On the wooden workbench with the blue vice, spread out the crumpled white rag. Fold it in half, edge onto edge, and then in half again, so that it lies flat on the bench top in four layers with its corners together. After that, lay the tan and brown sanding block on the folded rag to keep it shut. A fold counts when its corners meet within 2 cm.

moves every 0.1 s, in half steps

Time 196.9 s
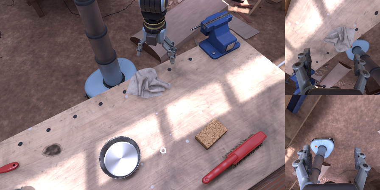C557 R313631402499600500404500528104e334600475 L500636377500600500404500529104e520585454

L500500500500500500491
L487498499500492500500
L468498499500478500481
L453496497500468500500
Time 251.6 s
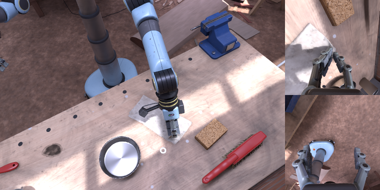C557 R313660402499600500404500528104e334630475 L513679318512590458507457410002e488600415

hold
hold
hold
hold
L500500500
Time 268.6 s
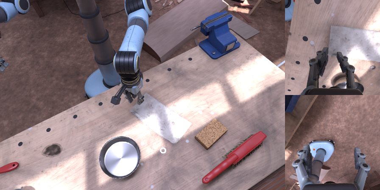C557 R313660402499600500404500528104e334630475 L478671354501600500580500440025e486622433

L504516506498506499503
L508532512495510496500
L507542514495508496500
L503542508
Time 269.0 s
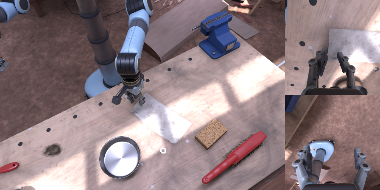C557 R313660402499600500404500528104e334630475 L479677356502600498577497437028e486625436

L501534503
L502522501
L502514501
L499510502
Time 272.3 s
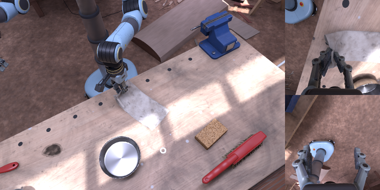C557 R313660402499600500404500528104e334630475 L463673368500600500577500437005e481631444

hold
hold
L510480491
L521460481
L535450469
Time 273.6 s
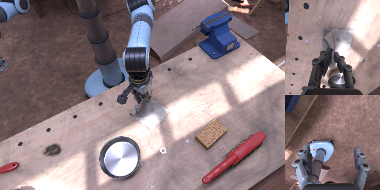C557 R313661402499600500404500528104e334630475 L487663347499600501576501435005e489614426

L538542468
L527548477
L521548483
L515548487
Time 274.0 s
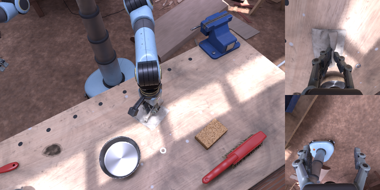C557 R313661402499600500404500528104e334630475 L494671342500600500576501435005e487608420

L510542491
L504526495
hold
hold
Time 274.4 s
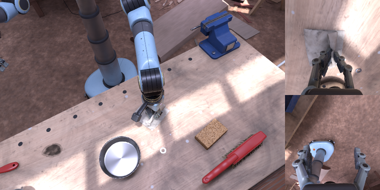C557 R313661402499600500404500528104e334630475 L496679340500600500576500435005e485606418

hold
L492496508500506500500
L484496513502510501500
L488506512
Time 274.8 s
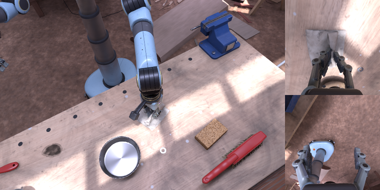C557 R313661402499600500404500528104e334630475 L494678341500600500573500432005e485608420

L495514507500502500500
L499512502
L500504500
hold
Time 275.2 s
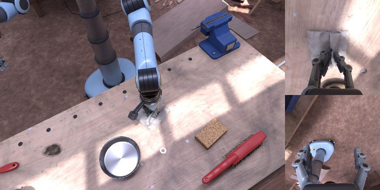C557 R313660402499600500404500528104e334630475 L493680342500600500573500431005e485609420

hold
L500476500
L500452500
L492434508
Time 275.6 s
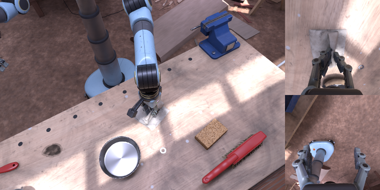C557 R313661402499600500404500528104e334630475 L493674342500600500573499431005e486610421

L481430518
L466438529
L453452538
L444470548
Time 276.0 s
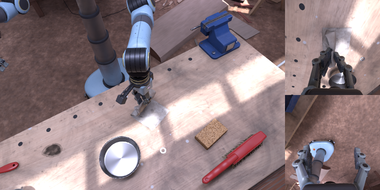C557 R313661402500600500404500528104e334630475 L487663347501600499573499432005e489615427

L440486552
L438504552
L442520549
L446534544
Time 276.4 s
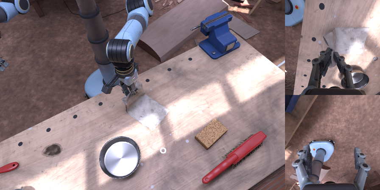C557 R313660402499600500404500528104e334630475 L474663358500600499573499432005e487623435

L455540537
L465540531
L473534523
L485520513
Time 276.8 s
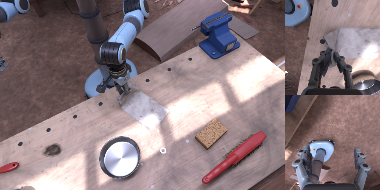C557 R313660402499600500404500528104e334630475 L466671364500600500573500432005e483629441

L493508506
hold
hold
hold
L513482490
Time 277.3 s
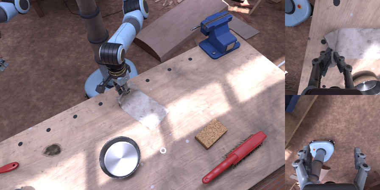C557 R313661402499600500404500528104e334630475 L465672365500600500573500432005e482630441

L527466479
L542460468
L550464461
L556474457
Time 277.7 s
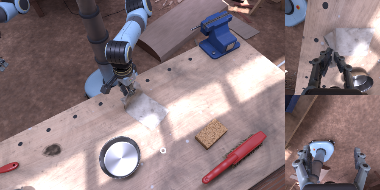C557 R313660402499600500404500528104e334630475 L473665359500600500573500432005e486624435

L559488454
L558504451
L556518452
L552532460
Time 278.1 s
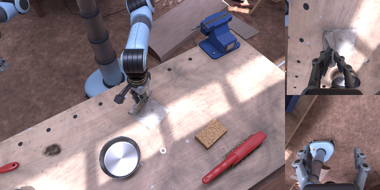C557 R313660402499600500404500528104e334630475 L484665350499600501573501432005e488616427

L546542465
L533544475
L518542484
L508540491
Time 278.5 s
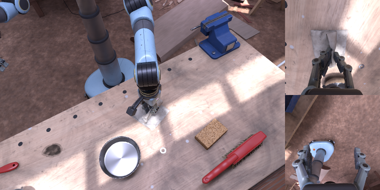C557 R313660402499600500404500528104e334630475 L493675343499600501573501432005e487610421

L507536494
L503522497
hold
hold
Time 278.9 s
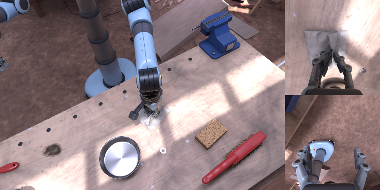C557 R313661402499600500404500528104e334630475 L494680342500600500573500431004e485608420

hold
L506498496
L511498490
L514496489
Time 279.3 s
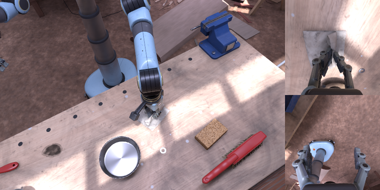C557 R313660402499600500404500528104e334630475 L495680341500600500573500431004e485606418

L513498490500500500526
L509498495
hold
hold
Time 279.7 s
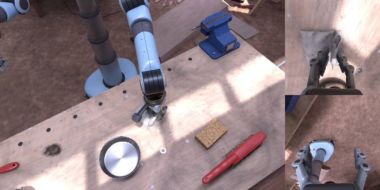C557 R313661402499600500404500528104e334630475 L497679339500600500573500431028e484603416

hold
hold
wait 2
L514498489491500490500
L525500478482500481500
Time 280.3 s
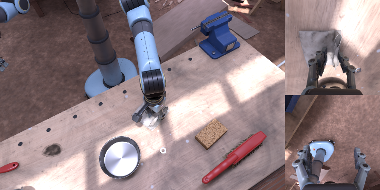C557 R313661402499600500404500528104e334630475 L498679338503600498573496431030e485604416

L527504477481500479500
L524508480484500482500
L515510485488500488500
L510510491492500492500
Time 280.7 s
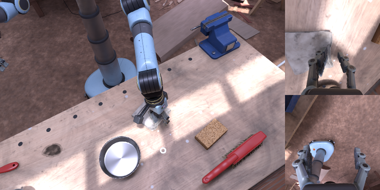C557 R313660402499600500404500528104e334630475 L503680334514598487571481433030e485608419

L506506496
L503498499
L503480499498500499500
L506462496497500497500
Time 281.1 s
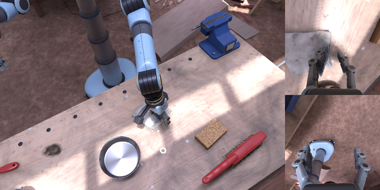C557 R313661402499600500404500528104e334630475 L503681333517597485571477433030e485609420

L510446491495500496500
L516438487494500493500
L519442486494500493500
L514454489494500493500
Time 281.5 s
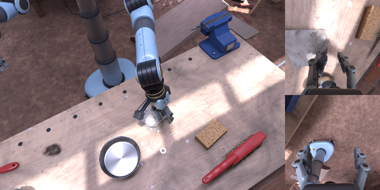C557 R313660402499600500404500528104e334630475 L507668331521596481570471434030e488609421

L507476494
L503492499
hold
hold
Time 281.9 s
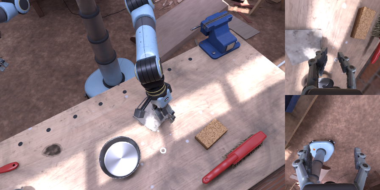C557 R313661402499600500404500528104e334630475 L508665330523595479569469435030e489609421

L482506516
L464514532501500503500
L451524548503500503500
L444530554503500503500
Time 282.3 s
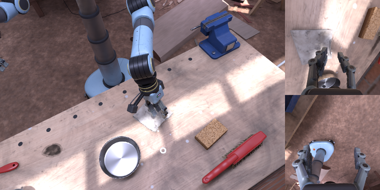C557 R313661402500600500404500528104e334630475 L500668337521596480570471435030e489615427

L445536550503500503500
L453538543
L461538533
L472538525
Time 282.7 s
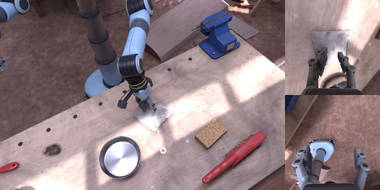C557 R313661402499600500404500528104e334630475 L491676345520596481570472434030e487624435

L482528516
L488520512
L490510509
L490504509
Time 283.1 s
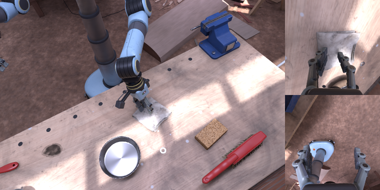C557 R313660402499600500404500528104e334630475 L488680348520596481570472434030e485626438

L489504510
L490504509
L493504506
L496500505
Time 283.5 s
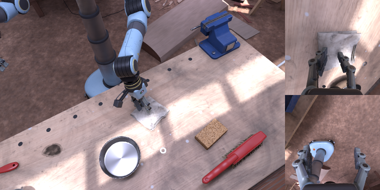C557 R313661402499600500404500528104e334630475 L486681349520596481570472434030e485627439

L499478502
L505452498
L525436483498500499500
L548434469497500497500
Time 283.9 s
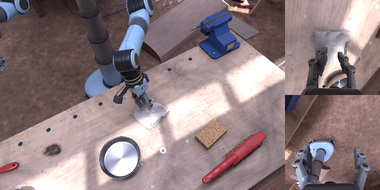C557 R313661402500600500404500528104e334630475 L489671347521596480570471435030e487626438

L569440456495498496500
L581446448494500493500
L585450445494500493500
L582452446494500493500
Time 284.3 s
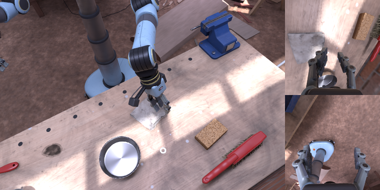C557 R313660402499600500404500528104e334630475 L507660336525594477569466436030e493616430

L567458455493500495500
L551468468495500496500
L528482481
hold
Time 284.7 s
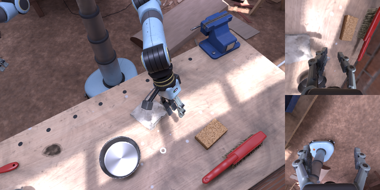C557 R313660402499600500404500528104e334630475 L516655330527593475568463437030e495608424

hold
L499500502498500499500
hold
hold
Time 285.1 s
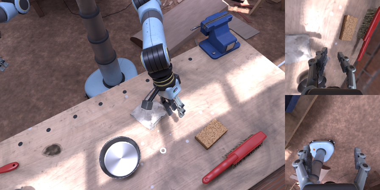C557 R313660402499600500404500528104e334630475 L516655330527593474568463437030e495609424

L519486491495502496496
L542472479491504492488
L561458470486508487500
L574450465481510483492
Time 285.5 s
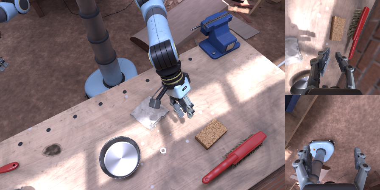C557 R313661402499600500404500528104e334630475 L525648325532588466562453437016e497606423

L580446461480510480500
L581446459480508480495
L579444458479510482500
L578446462479510482495
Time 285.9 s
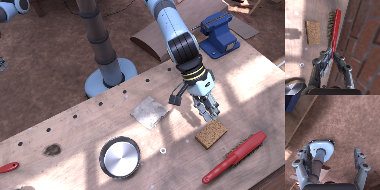C557 R313661402499600500404500528104e334630475 L543637316540578452551437441002e502600422

L566454470483508484500
L549464478488506488500
L525480487
L508492497497500497500
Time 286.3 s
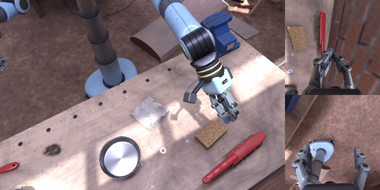C557 R313661402499600500404500528104e334630475 L551631312544571445544430444000e504594420

hold
hold
R500500500 L500500500
R500506500e500506500 L500506500e500508500
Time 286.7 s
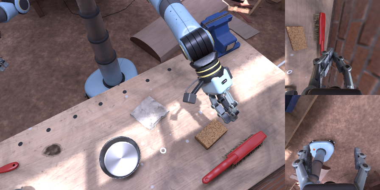C557 R313661402499600500404500528104e334630475 L551632312544571445544429445000e504595420

R499518502e500520500 L500518500e502520501
R499532502e500534500 L499532502e502534501
R500544500e500542500 L500544500e502542501
R500554500e501546503 L500554500e500546500
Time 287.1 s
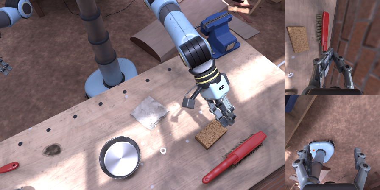C557 R313669402499600500404500528104e334636475 L551640312544571445544429445000e504601420

R499552502e501546503 L500552500e500546500
R499544502e500544500 L499544502e502546501
R500540500e500544500 L499538502e502544501
R502540501e501542498 L501540503e502544501
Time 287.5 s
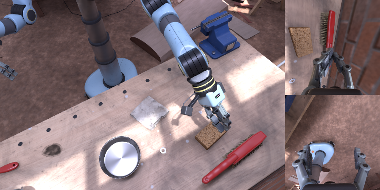C557 R313679402499600500404500528104e334646475 L551650312544571445544429445000e504611420

R502540501e500542500 L502540501e502542501
R499540502e500542500 L500540500e502542501
R499540502e498542499 L500538500e502542501
R500540500e498542499 L499538502e502544501
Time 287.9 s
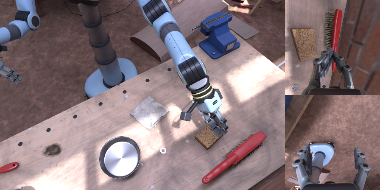C557 R313688402500600500404500528104e334655475 L551659312544571445544429445000e504620420

R500538500e499542497 L500538500e504544502
R500542500e500544500 L500540500e502546501
R499542502e498544499 L500536500e504544502
R499534502e499542497 L499526502e506542501
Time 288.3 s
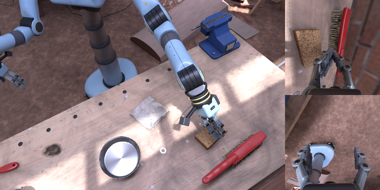C557 R313696402500600500404500528104e334665475 L551666312544571445544429445000e505630420

R499518502e500526496 L500512500e504526500
R500504500
R500498500500500500500 L500496500
hold
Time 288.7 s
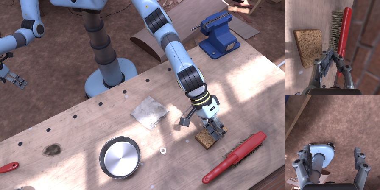C557 R313698402499600500404500528104e334668475 L551667312544571445544429445000e506633420

hold
L500504500
L505516493
L507528488
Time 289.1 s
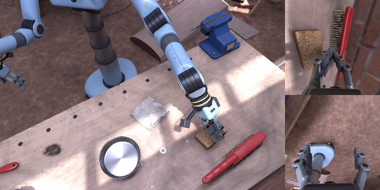C557 R313698402499600500404500528104e334668475 L552670311544571445544429445000e505632419

L506532487
L506530492
L504524495
L502522501
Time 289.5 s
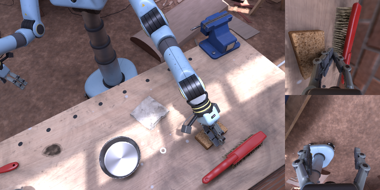C557 R313698402499600500404499528104e334668475 L553675309544571445544429445000e501629415

L496514514505500504500
L493506525509500508500
L492506534513500510500
L491506535513500510500
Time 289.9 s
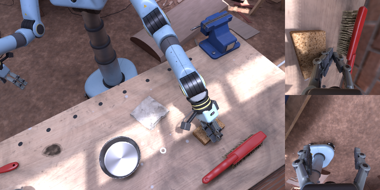C557 R313698402500600500404500528104e334668475 L551677314540576450548435440000e504631418

L489506541514500513500
L486506546516500513500
L486506553518500514500
L484506556520500515500
